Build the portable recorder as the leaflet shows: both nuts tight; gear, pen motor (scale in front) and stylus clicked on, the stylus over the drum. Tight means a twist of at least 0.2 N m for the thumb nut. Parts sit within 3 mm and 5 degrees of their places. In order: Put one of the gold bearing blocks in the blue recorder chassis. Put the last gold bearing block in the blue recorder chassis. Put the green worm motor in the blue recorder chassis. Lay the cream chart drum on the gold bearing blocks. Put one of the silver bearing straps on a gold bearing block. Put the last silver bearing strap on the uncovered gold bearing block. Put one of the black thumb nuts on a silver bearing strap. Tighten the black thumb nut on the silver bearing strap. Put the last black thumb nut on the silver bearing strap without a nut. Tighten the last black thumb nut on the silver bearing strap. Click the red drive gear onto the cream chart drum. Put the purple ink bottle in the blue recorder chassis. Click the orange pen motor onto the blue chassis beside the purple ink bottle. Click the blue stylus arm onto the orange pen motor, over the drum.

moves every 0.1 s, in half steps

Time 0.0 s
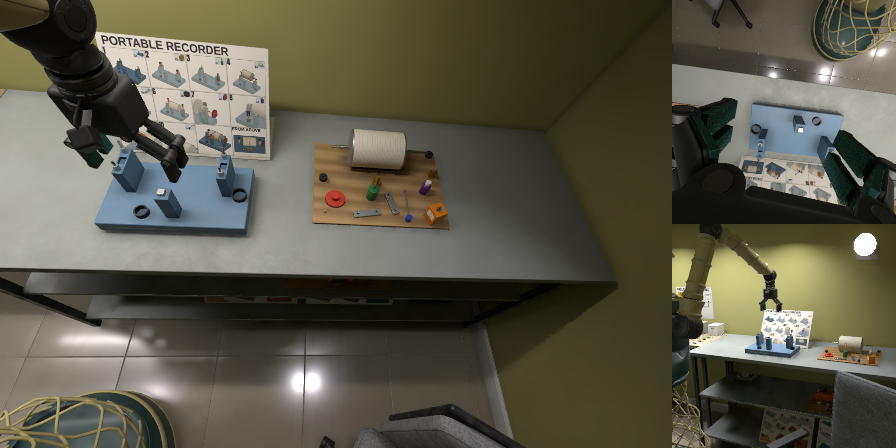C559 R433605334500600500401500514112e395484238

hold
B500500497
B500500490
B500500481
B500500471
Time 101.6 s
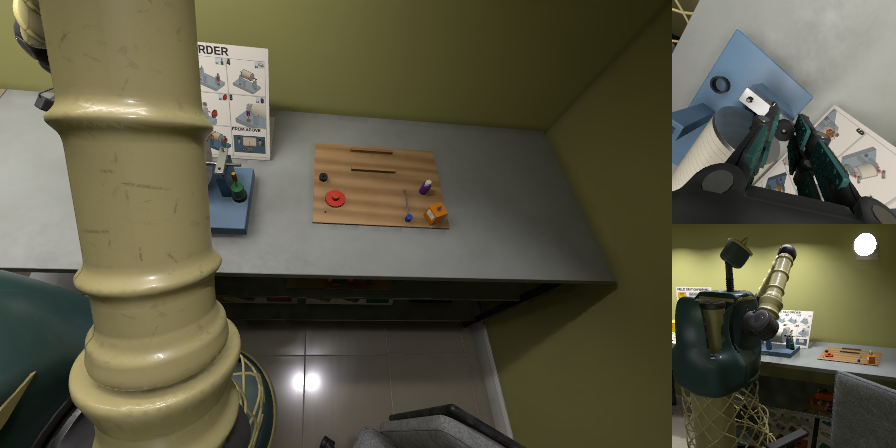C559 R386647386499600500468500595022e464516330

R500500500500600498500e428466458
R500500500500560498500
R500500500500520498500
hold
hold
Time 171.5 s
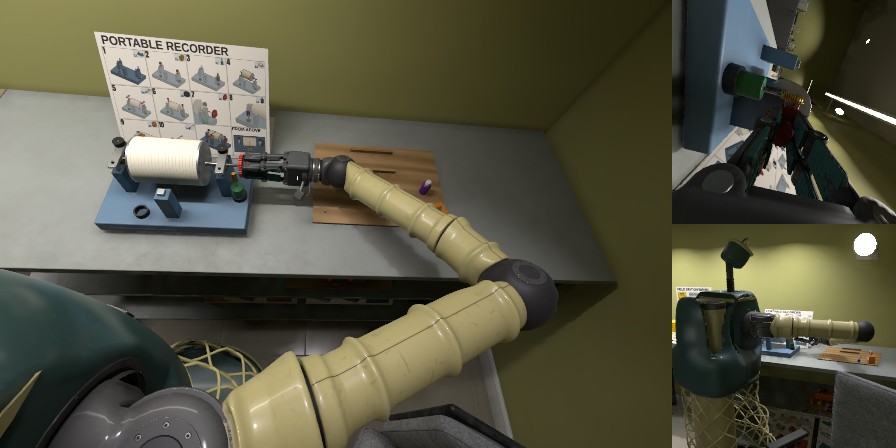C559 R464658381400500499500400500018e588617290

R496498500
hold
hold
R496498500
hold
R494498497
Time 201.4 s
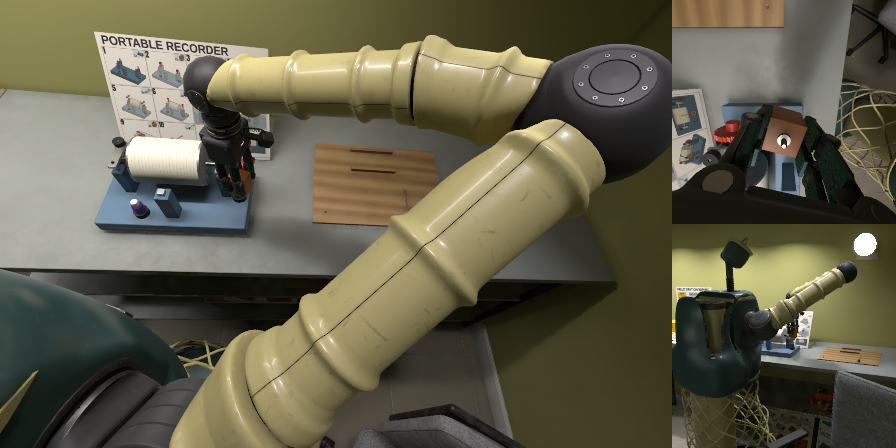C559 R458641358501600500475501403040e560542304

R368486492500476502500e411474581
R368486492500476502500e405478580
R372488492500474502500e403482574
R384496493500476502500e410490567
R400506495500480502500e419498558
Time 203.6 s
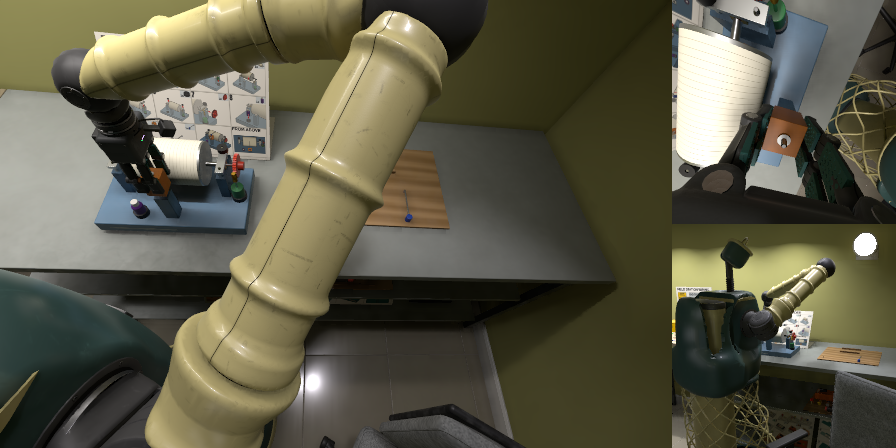C559 R417642355500600500502500400040e524536332

R500504500
R498508498
R498508498
R500508500
R500508500
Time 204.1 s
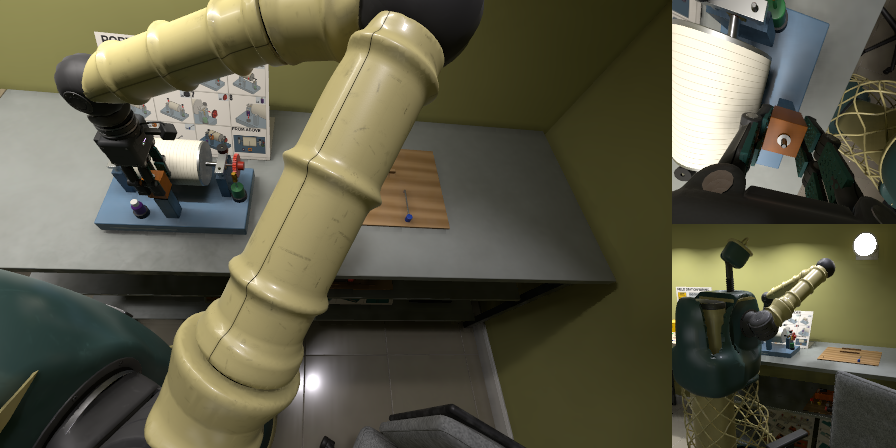C559 R417644355500600500502500400040e524537332

R500510498
R500512498
R500510500
R500508500
R500508500
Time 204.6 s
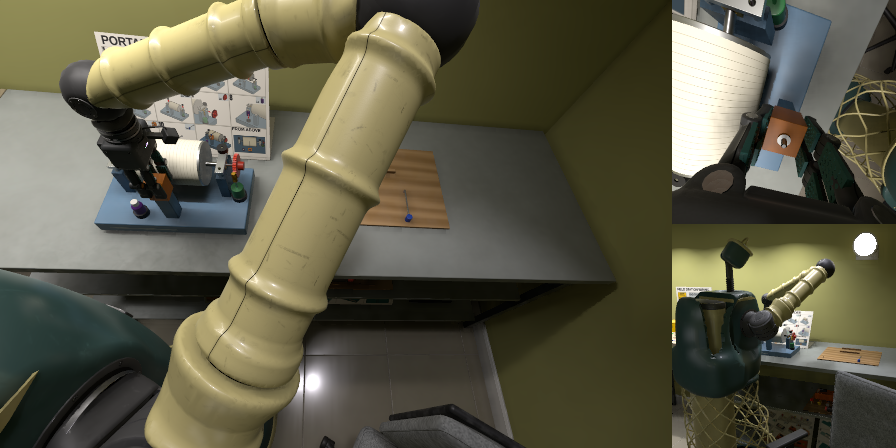C559 R417646355500600500502500400040e523537333

hold
hold
R500502500e506508503
R500496500e506506501
Re502500500
hold
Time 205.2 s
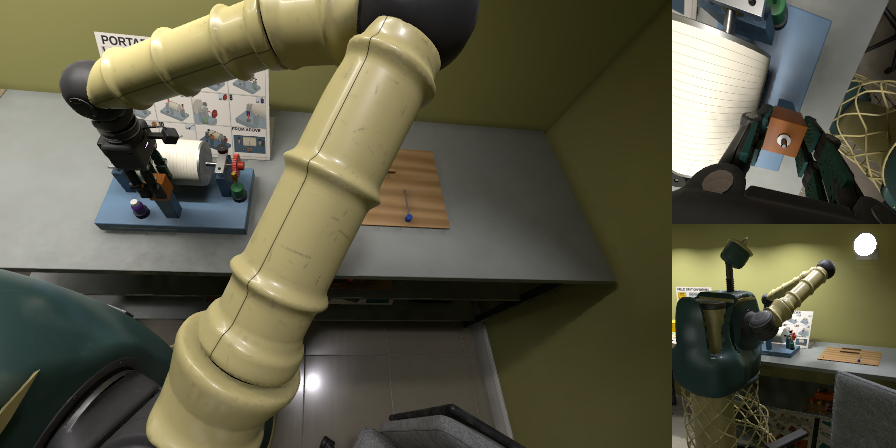C559 R417646355500600500502500400040e524538334

hold
hold
hold
R500496500500498500515
R500496500500498500514
R500498498500500500500
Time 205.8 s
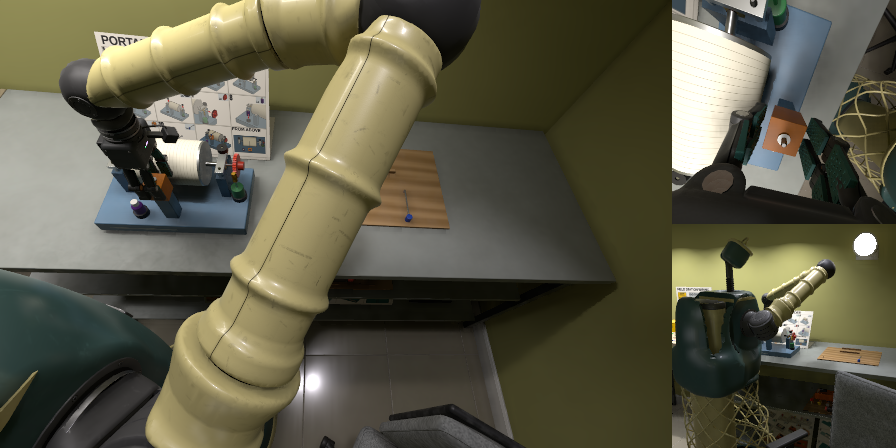C559 R417646355500600500503500400054e524538333

hold
R500498500
R500494500
R500478500
R502454500
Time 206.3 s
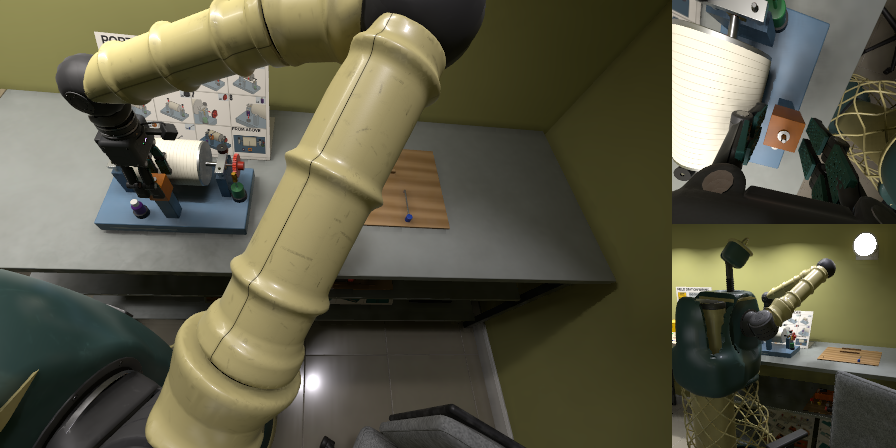C559 R417643355500600500503500400054e524537332

R516436500500506500500e526476467
R540430502500512500500e545478453
R572446504500520500500e567484439
R600476505500528500500e582498432
R616506507498534500500e590512433
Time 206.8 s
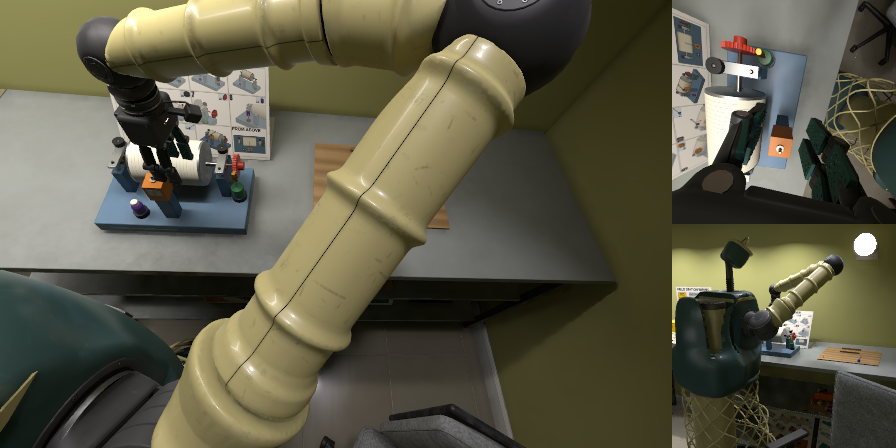C559 R434630356499600500485500401054e539533319

R624528507498536500500e590522433
R624536507500536498500e586528433
R626538508500536498500e582532430
R626538508500538498500e578534430
R622538507500538498500e570536431
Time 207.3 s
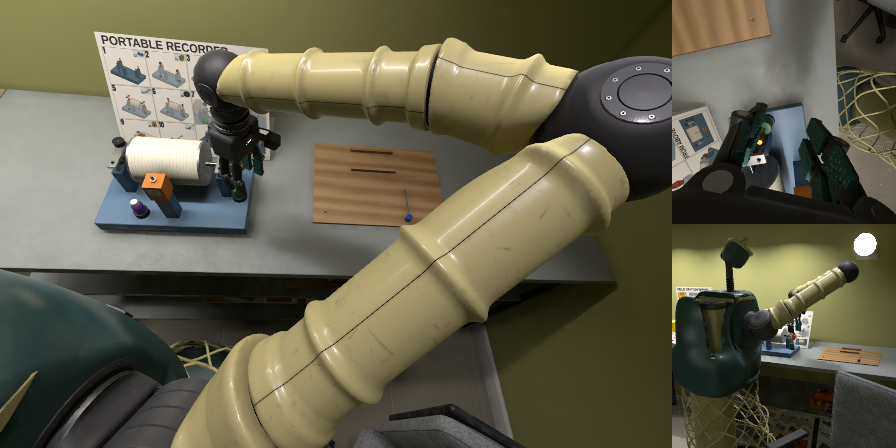C559 R468640358499600500452500412054e563541300

R622540507500538498500e566538429
R624538507498536498500e562540428
R626538508500536498500e556542430
R626538510500536498500e552544431
R626538508500538498500e546544433
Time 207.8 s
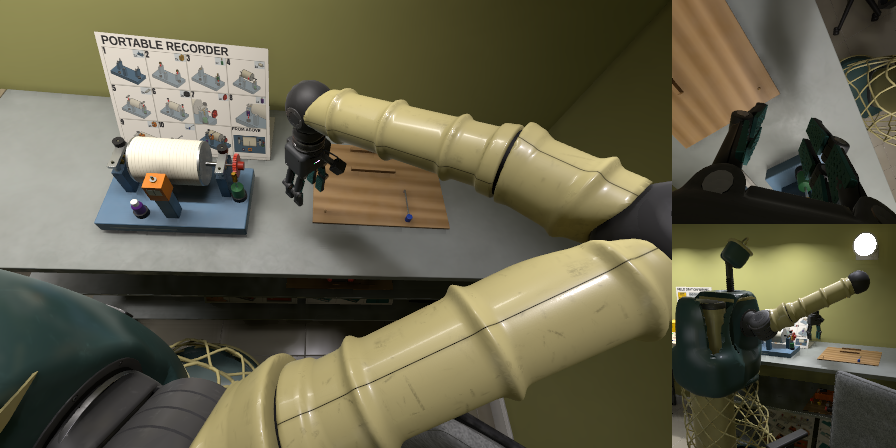C559 R502650360499600500426499433054e580553280

R624538507500538498500e541544434
R624538507500536498500e537544438
R626538508500536496500e532544443
R626540510500538496500e528542449
R626540510500536498500e523542454
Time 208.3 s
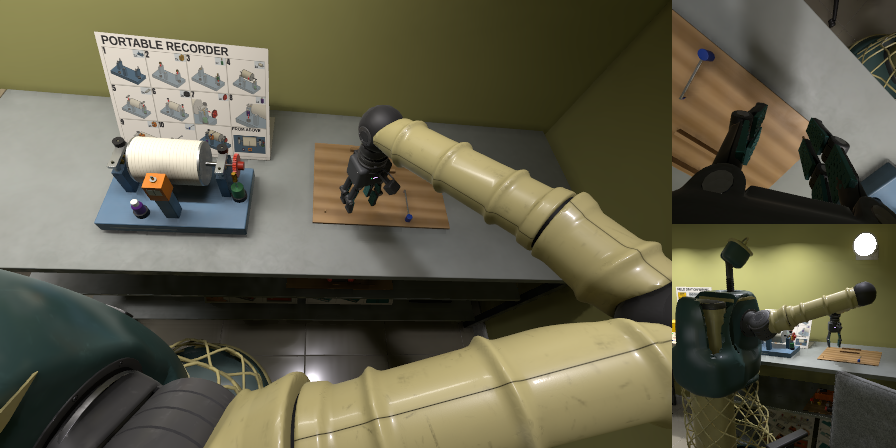C559 R536660363499600500407499463054e590565263

R624540509500536498500e518536460
R622538507500536498500e516532464
R616534507500534498500e513532471
R608532506500532498500e510528479
R586528505500526496500e505518490
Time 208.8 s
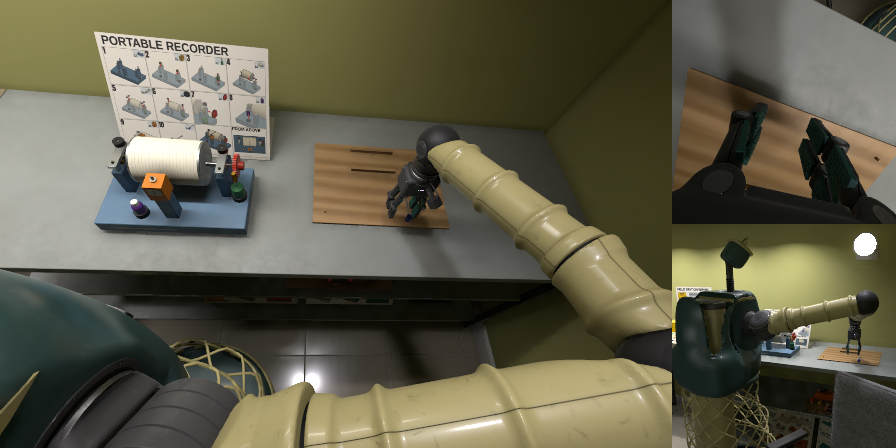C559 R567670364499600500400499493054e594574253

R562522505500518496500e502510496
R536514504500510498500e502508500
R516506502500506498500
R504502500
hold
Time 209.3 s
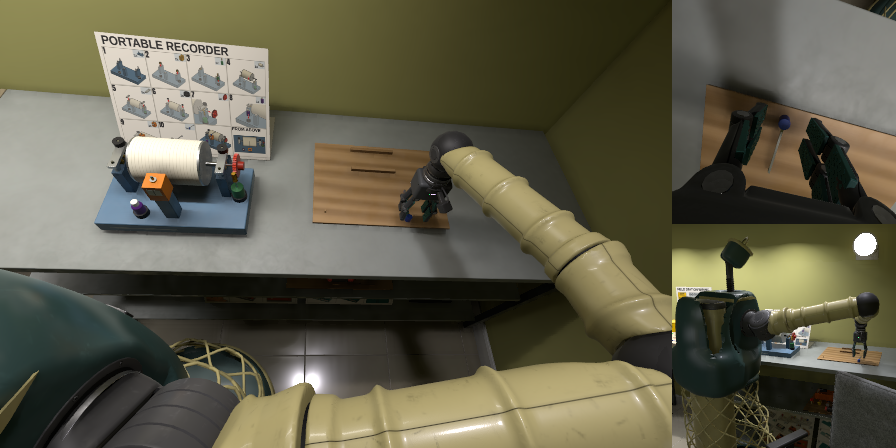C559 R574673365500600500400500500054e595576253

hold
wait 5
R498498502
hold
R498498500
hold
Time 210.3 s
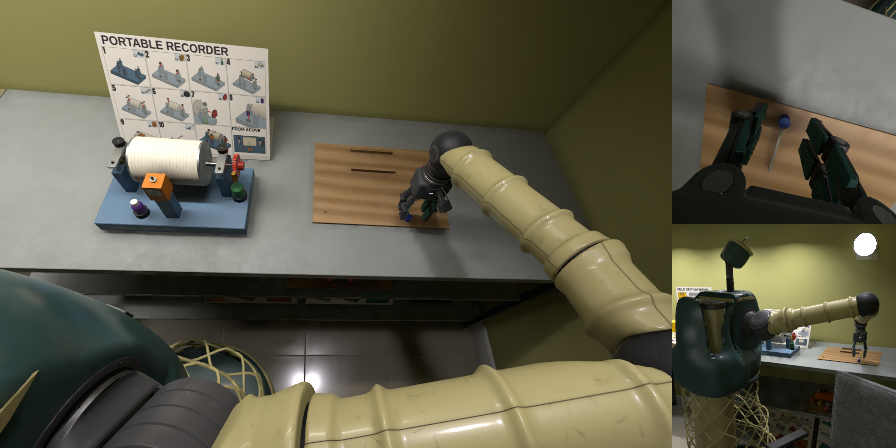C559 R574673365500600500400500500054e595576253

hold
R498502500500500500482
R498508500
R498520500
R498530502
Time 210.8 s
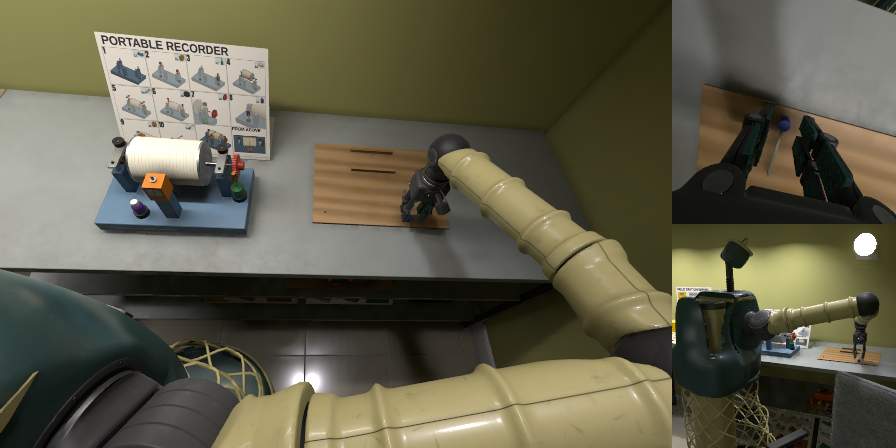C559 R573676365500600500400500500036e595576254

R498532502500498500500
R498526500
R498516498500500500500
R498508500
hold
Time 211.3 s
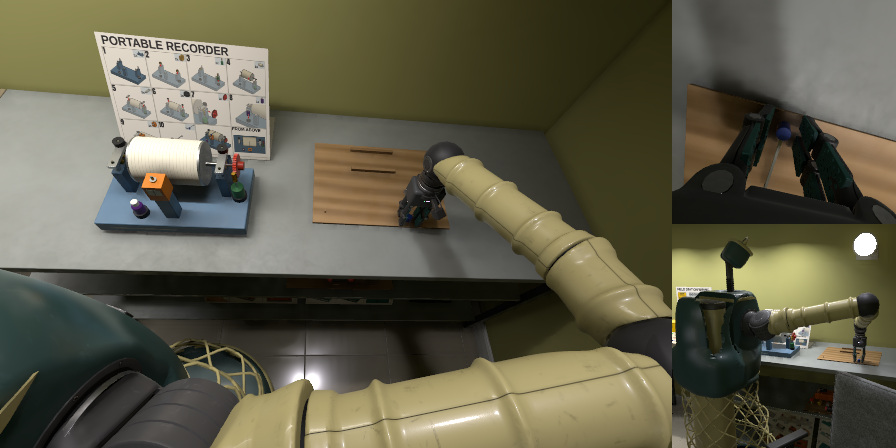C559 R573681365500600500400500500036e595577256

hold
hold
R498498500500500500464
hold
hold
hold
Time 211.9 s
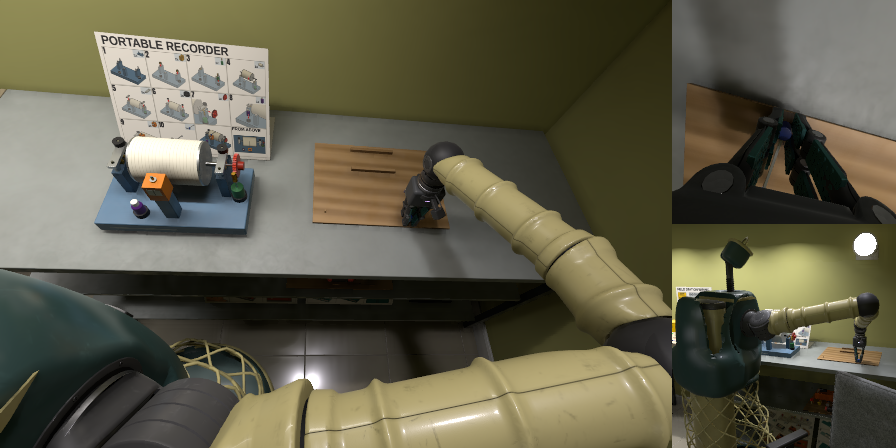C559 R573681365500600500400500500014e595577256

hold
hold
R498496500
R494488499
R482472498
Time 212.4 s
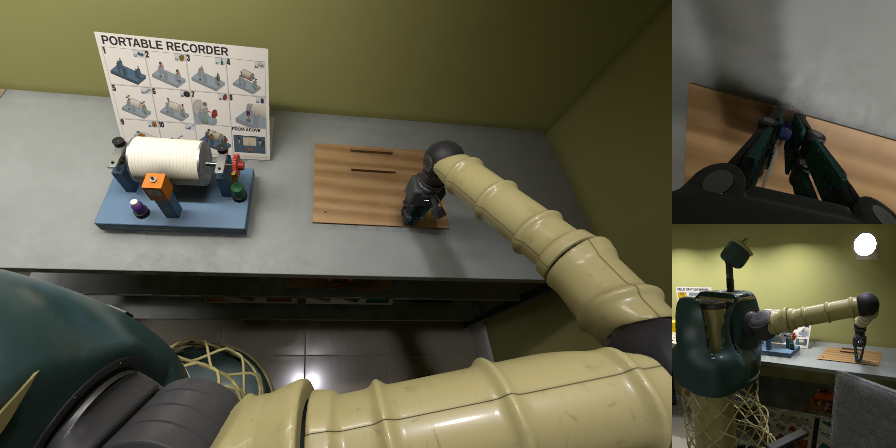C559 R572679365500600500400500500014e595577256

R468454497e499490490
R442442496e497484494
R416438495e494476501
R396444493
R384452493
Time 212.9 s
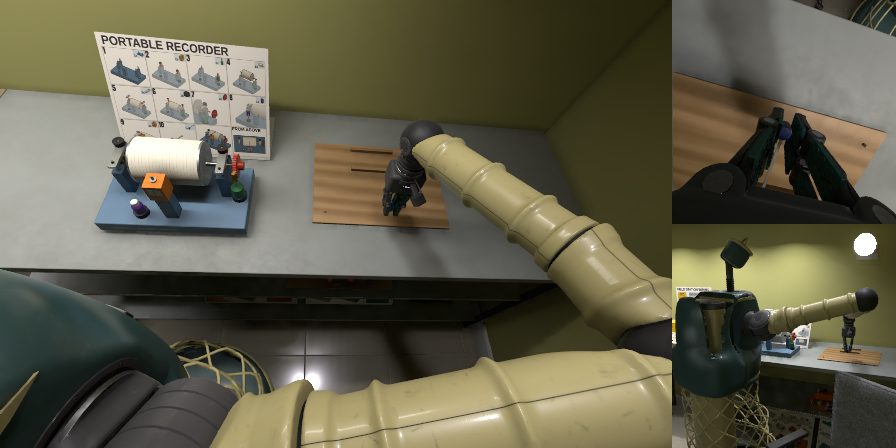C559 R555666364500600500400500500014e593571256

R378458493e482458536
R376462493e479460542
R378464493e475458548
R376462495500498502500e468452555
R374462496e463450560
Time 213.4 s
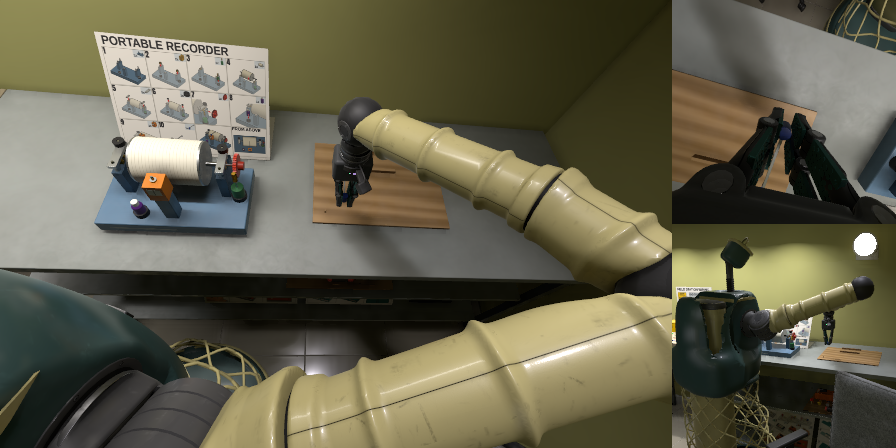C559 R520655362501600500400501499014e587559268

R376462495e461452560
R376464493e455450563
R378464495e448448567
R376464495e445450566
R374462494e438450568
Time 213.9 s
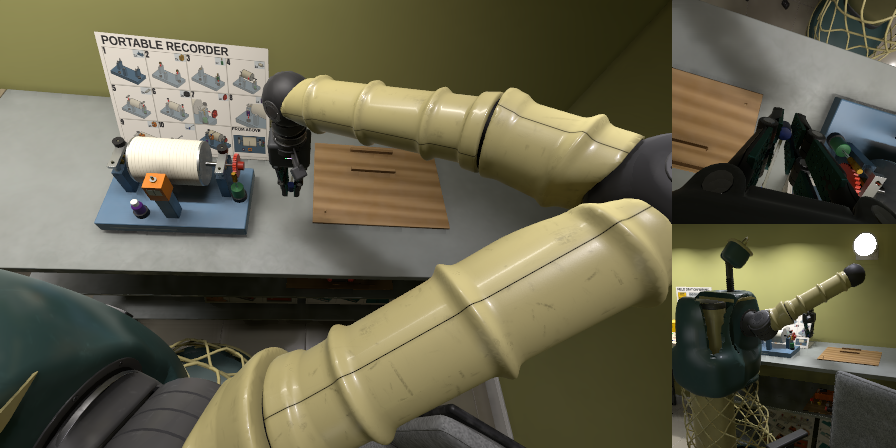C559 R487645360501600500400501499014e573545285

R376462493e432450567
R378462493e429450565
R376464493e423454564
R374464494e417454563
R376464495500498502500e413458559
